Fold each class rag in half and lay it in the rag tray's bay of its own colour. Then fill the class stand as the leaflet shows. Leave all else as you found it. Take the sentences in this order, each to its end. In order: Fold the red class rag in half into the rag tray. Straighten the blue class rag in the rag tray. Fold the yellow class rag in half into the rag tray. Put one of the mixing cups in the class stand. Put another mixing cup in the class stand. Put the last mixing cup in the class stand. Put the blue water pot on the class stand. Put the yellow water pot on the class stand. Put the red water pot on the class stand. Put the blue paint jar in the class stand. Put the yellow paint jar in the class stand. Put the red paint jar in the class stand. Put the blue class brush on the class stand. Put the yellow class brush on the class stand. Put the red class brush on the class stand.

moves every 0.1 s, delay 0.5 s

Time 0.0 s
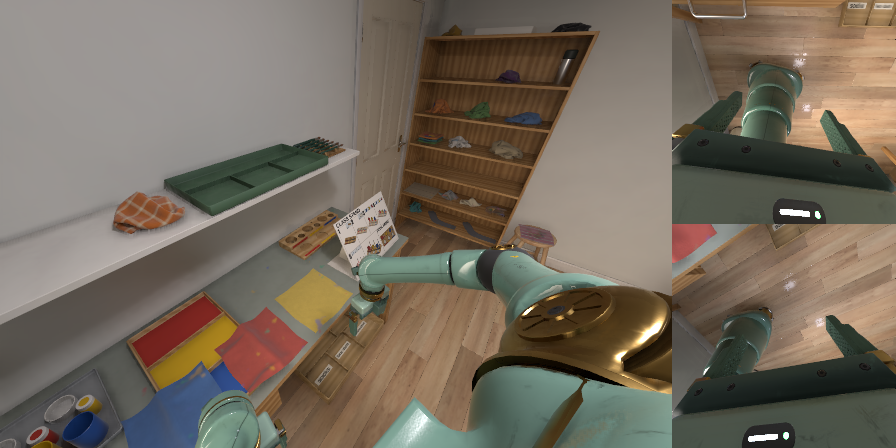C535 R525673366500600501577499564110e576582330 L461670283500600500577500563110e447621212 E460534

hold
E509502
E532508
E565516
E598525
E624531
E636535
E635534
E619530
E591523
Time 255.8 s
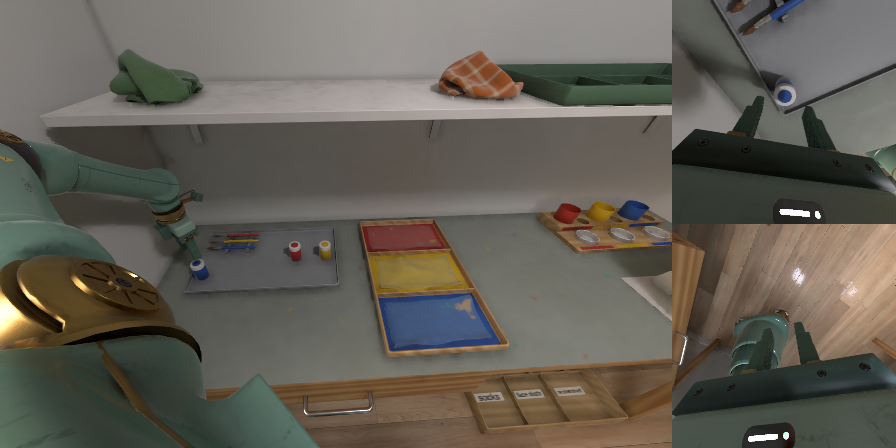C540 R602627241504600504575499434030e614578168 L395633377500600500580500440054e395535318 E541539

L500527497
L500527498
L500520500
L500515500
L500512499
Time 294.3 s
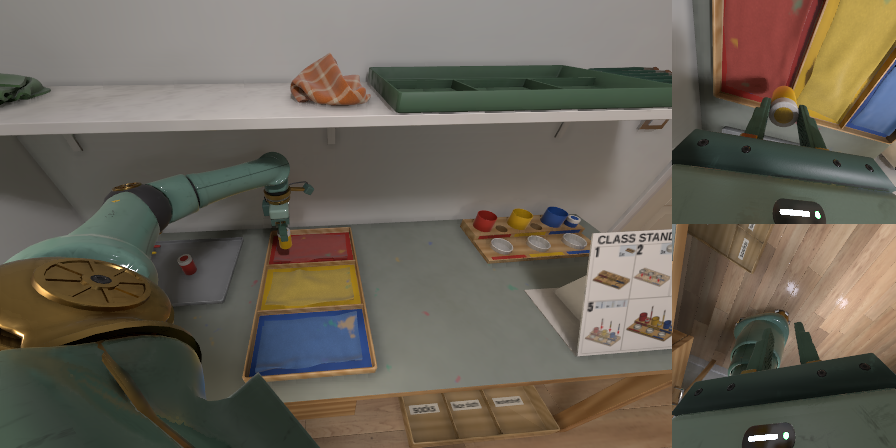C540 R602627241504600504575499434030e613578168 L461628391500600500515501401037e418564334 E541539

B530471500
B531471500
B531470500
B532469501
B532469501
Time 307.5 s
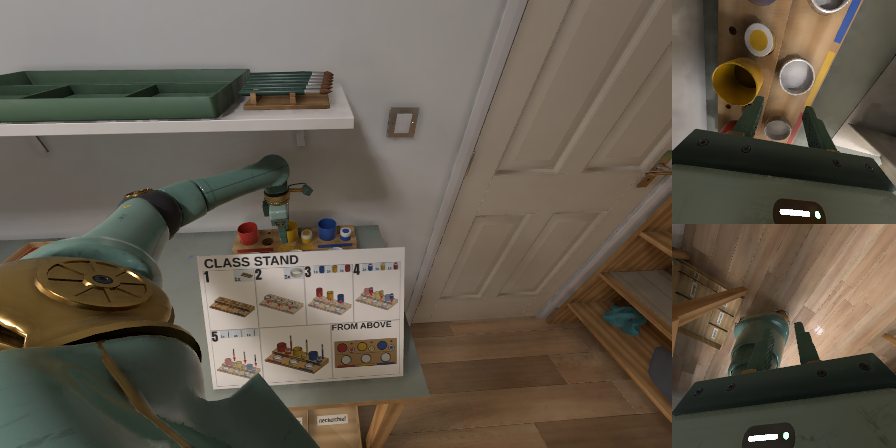C540 R602627241504600504575499434030e613578168 L460631395500600500515500401055e421567334 E541539

B474525500
B473526500
B472526500
B470527500
B469529500
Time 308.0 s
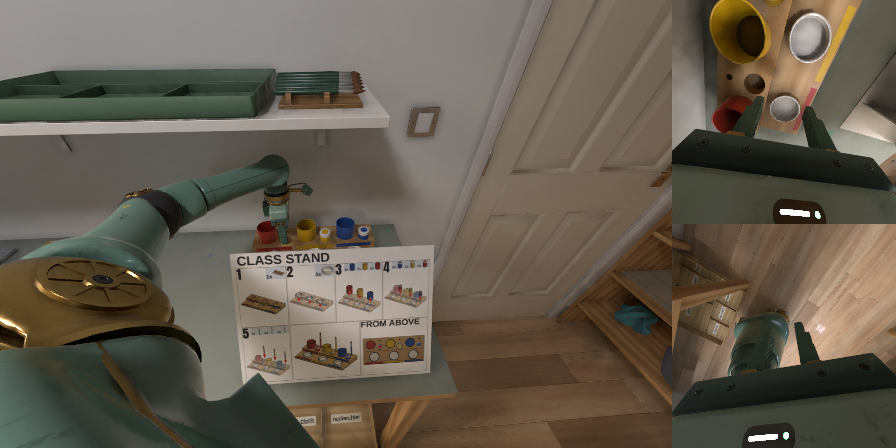C540 R602627241504600504575499434030e613578168 L460631395500600500515500401055e421567334 E541539

B469530500
B468530500
B466531500
B465532500
B465533500
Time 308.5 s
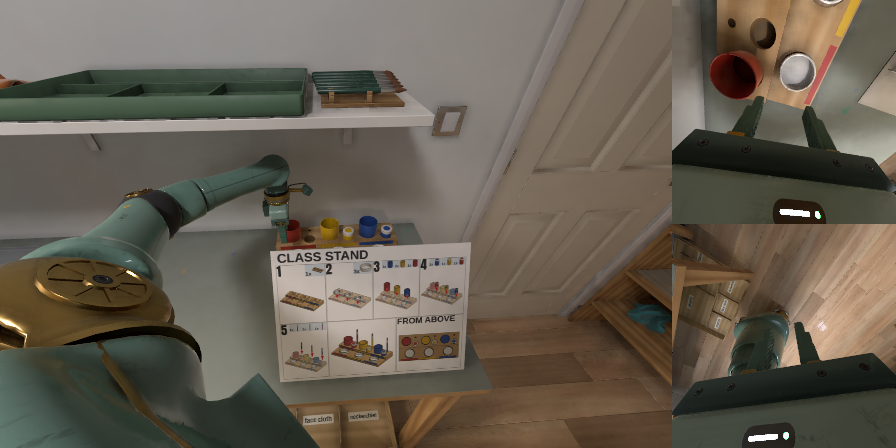C540 R602627241504600504575499434030e613578168 L460631395500600500515500401055e420567334 E541539

B465533500
B464534500
B463535500
B462535500
B462535500
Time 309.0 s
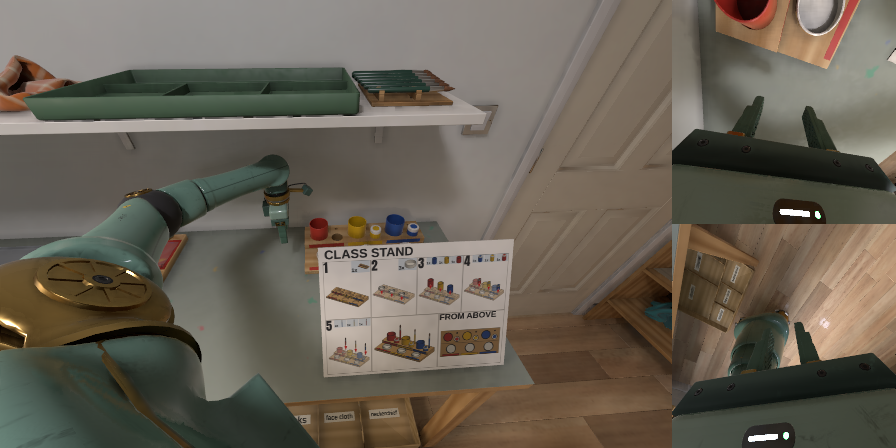C539 R602627241504600504575499434030e613578169 L460631395500600500515500401055e420567334 E541539

B462536500
B461536500
B461536500
B461537501
B460537500
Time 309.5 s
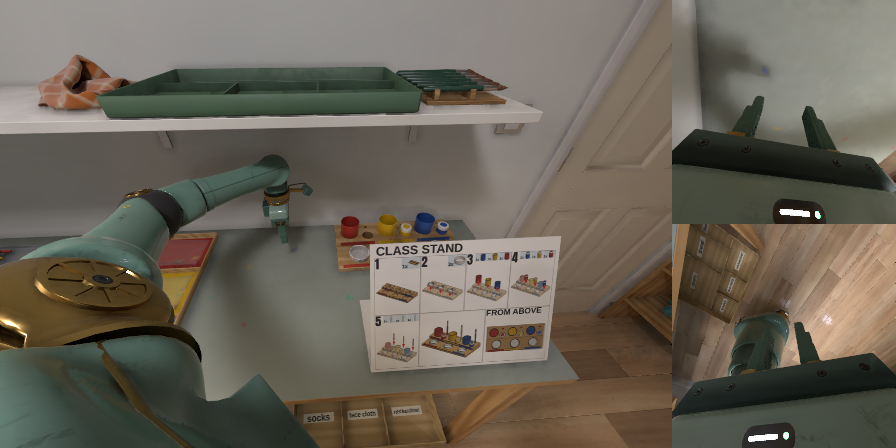C540 R602627241504600504575499434030e613578168 L460631395500600500515500401055e421567334 E541539

B460537500
B460537500
B460537500
B460538500
B460537500
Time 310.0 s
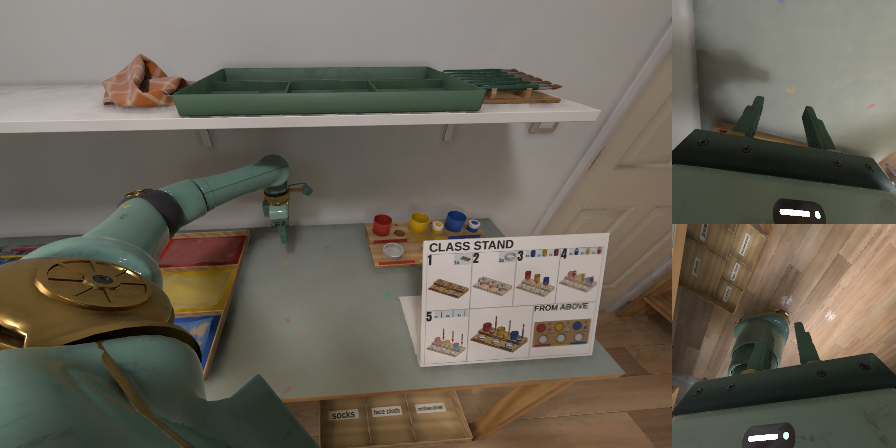C539 R602627241504600504575499434030e613578169 L460631395500600500515500401055e421567335 E541539

B461537500
B461537500
B461536500
B461536500
B462536500
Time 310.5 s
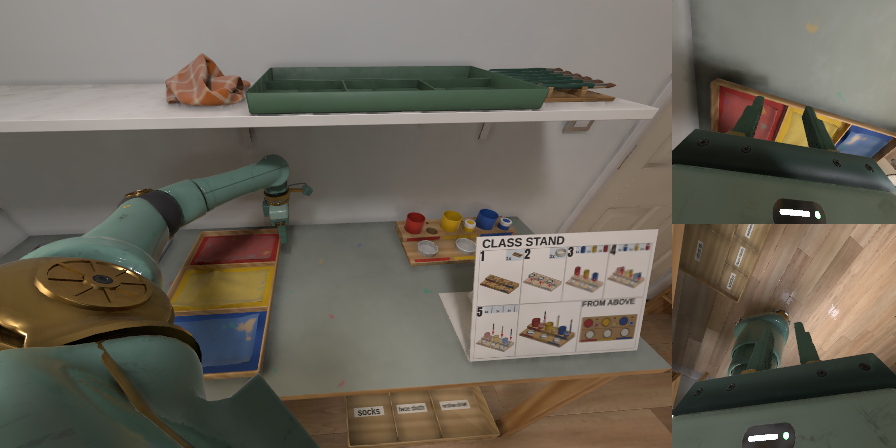C539 R602627241504600504575499434030e613578169 L460631395500600500515500401055e421567334 E541539

B462535500
B463535500
B463534500
B464534500
B465533500
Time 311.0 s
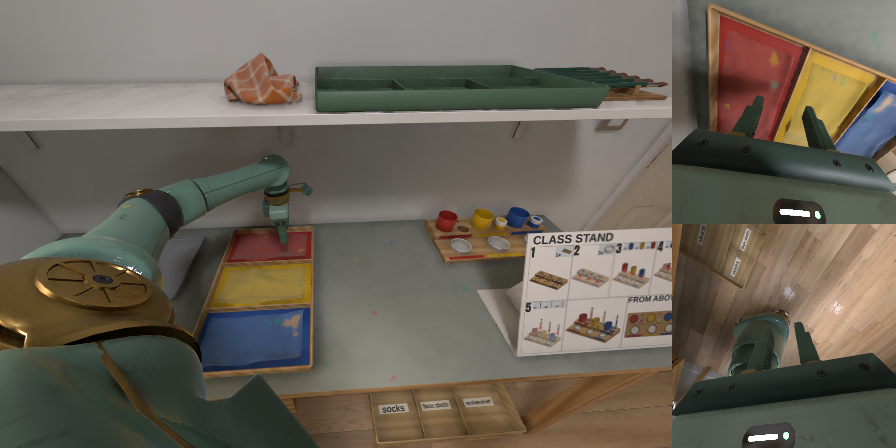C539 R602627241504600504575499434030e611578168 L460631395500600500515500401055e418567334 E541539

B465532500
B466532501
B467531500
B468530500
B469529500
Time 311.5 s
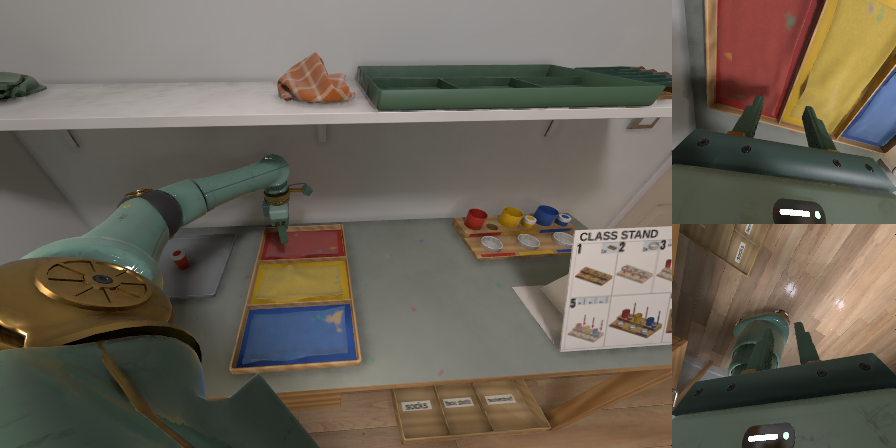C539 R602627241504600504575499434030e613578169 L460631395500600500515500401055e421567335 E541539

B470528500
B471527500
B472526500
B473525500
B474524500
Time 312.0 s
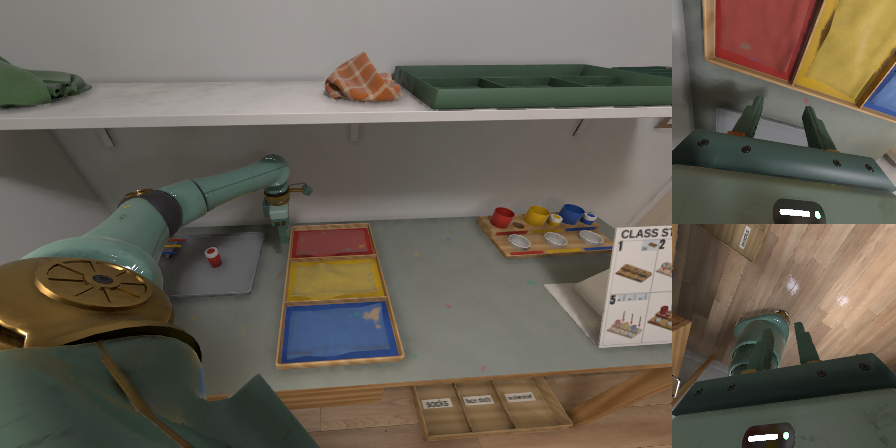C540 R602627241504600504575499434030e611578168 L460631395500600500515500401055e419567334 E541539

B475523500
B477522500
B478520500
B479519500
B481518500
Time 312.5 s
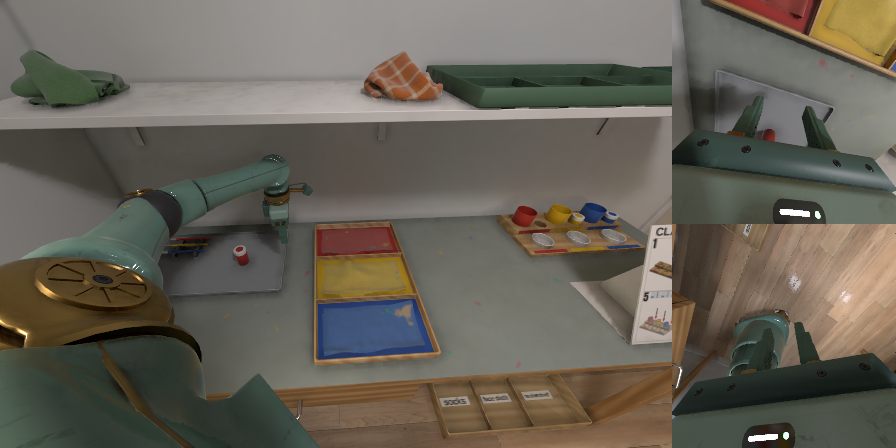C540 R602627241504600504575499434030e612578168 L460631395500600500515500401055e419567334 E541539

B483517500
B484515500
B485514500
B486513500
B487511500
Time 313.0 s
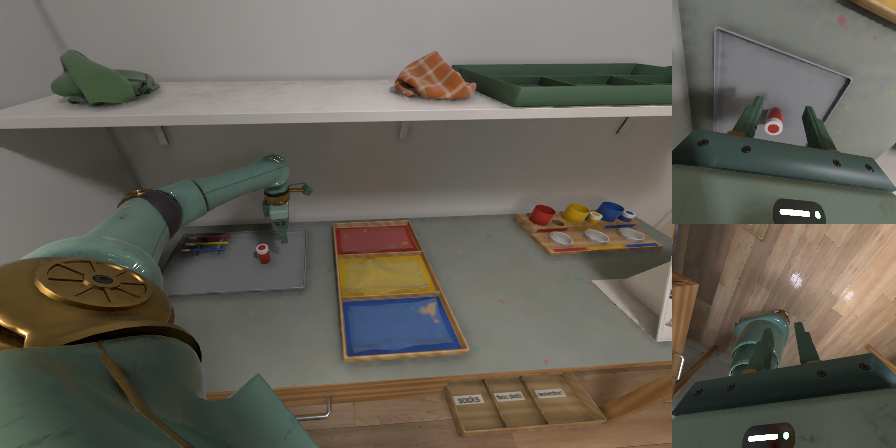C540 R602627241504600504575499434030e613578168 L460631395500600500515500401055e421567334 E541539

B489510500
B491509500
B493507500
B494505500
B495504500
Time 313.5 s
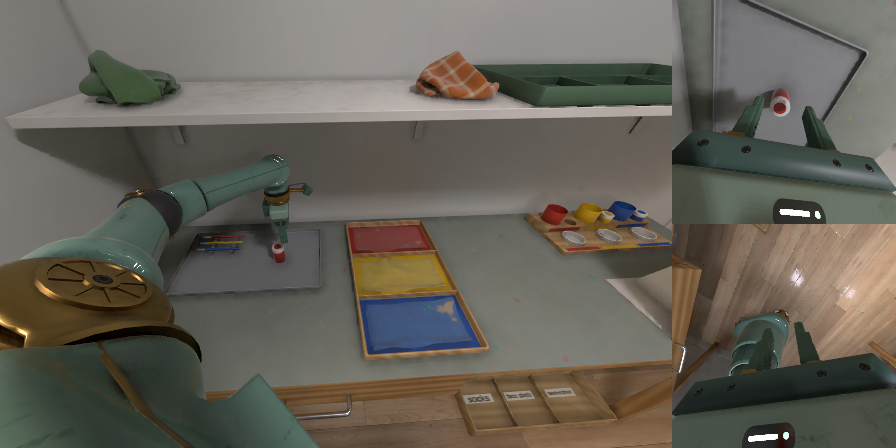C539 R602627241504600504575499434030e613578169 L460631395500600500515500401055e421567334 E541539

B497503500
hold
hold
hold
hold
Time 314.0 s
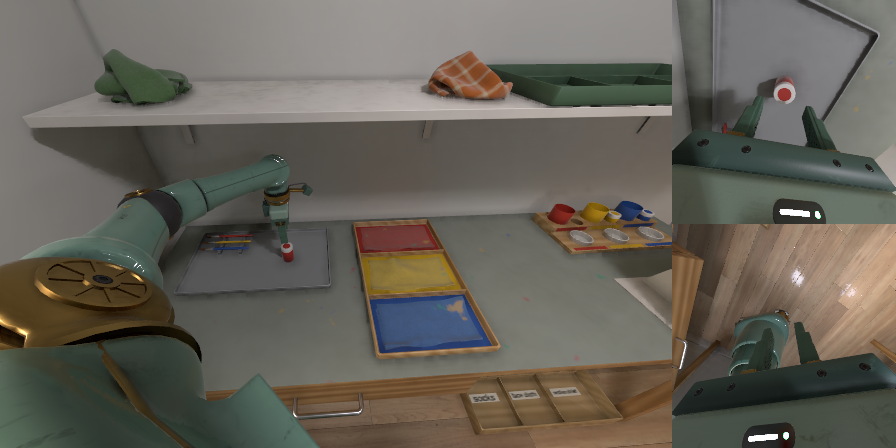C540 R602627241504600504575499434030e613578168 L460631395500600500515500401055e421567334 E541539

hold
hold
L503516500
L505531500
L503530500500501501500
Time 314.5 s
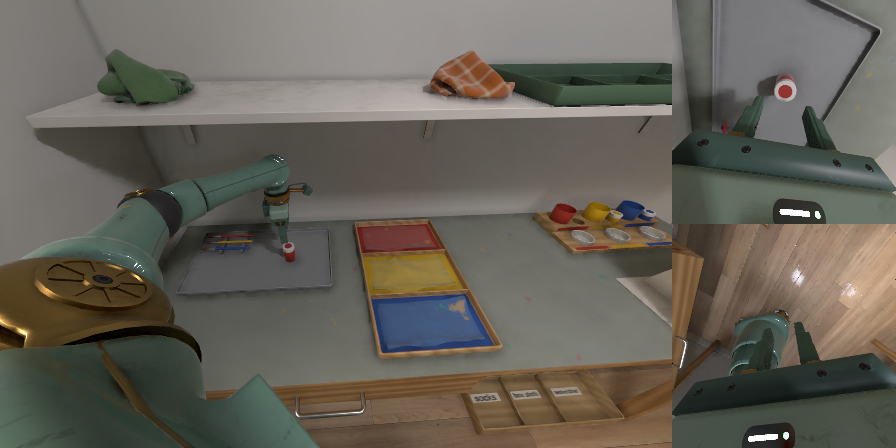C540 R602627241504600504575499434030e613578168 L460631395500600500515500401055e420567334 E541539

L501521500
L500514499500500500500
L499511499
L500508499
L500505500
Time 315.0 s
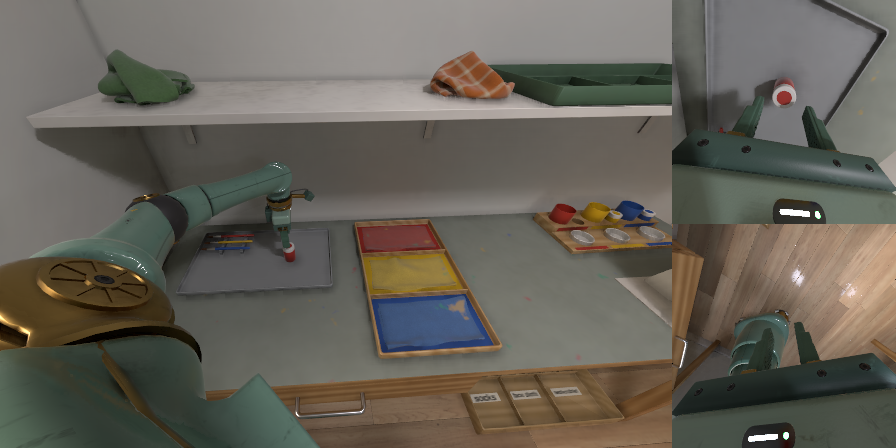C539 R602627241504600504575499434030e613578169 L461638395500600500515500401055e423570334 E541539

L500502500
hold
hold
L499500500500500500494
hold
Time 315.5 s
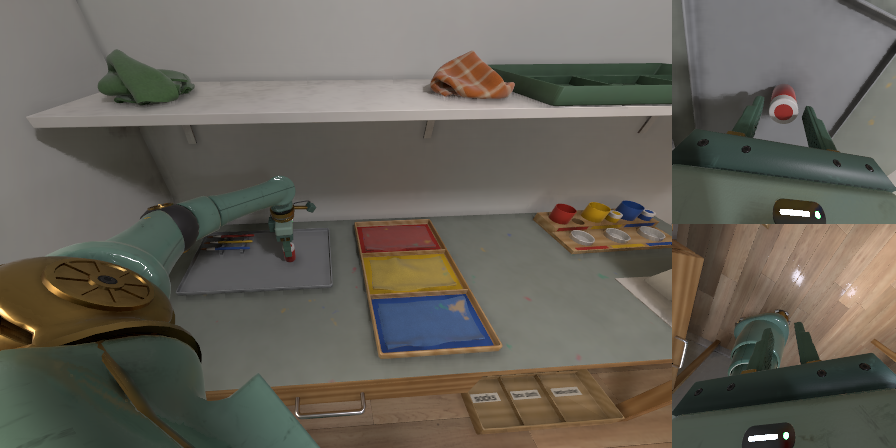C540 R602627241504600504575499434030e613578168 L462646395500600500514500401055e426574334 E541539

L500499500500500500494
hold
L500500500500500500494
L500500500
L500500500500500500494
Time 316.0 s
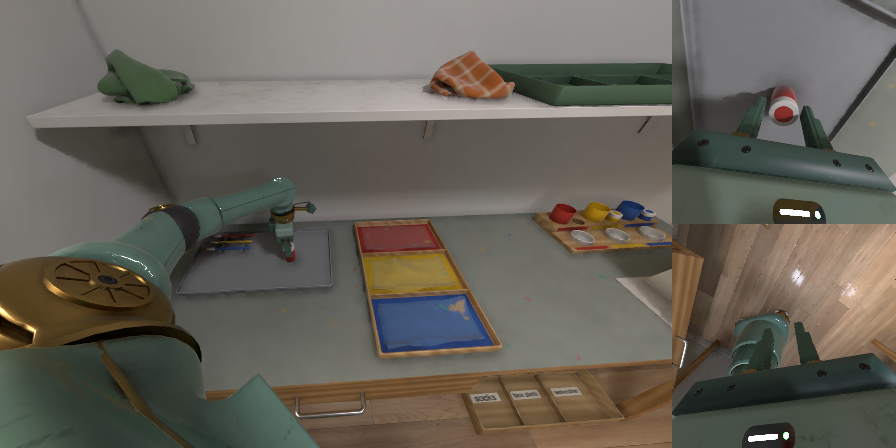C540 R602627241504600504575499434030e613578168 L462647395500600500514500401049e426575334 E541539

hold
L500500499500500500494
hold
hold
hold
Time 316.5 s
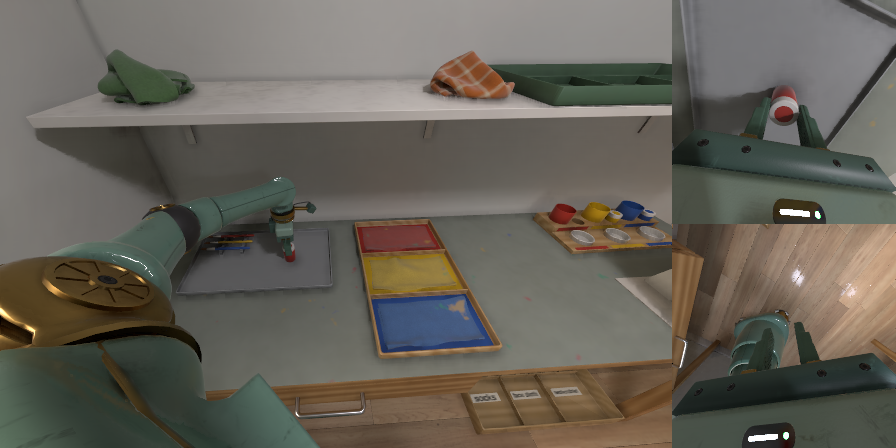C540 R602627241504600504575499434030e613578168 L462647395500600500514500401037e427575334 E541539

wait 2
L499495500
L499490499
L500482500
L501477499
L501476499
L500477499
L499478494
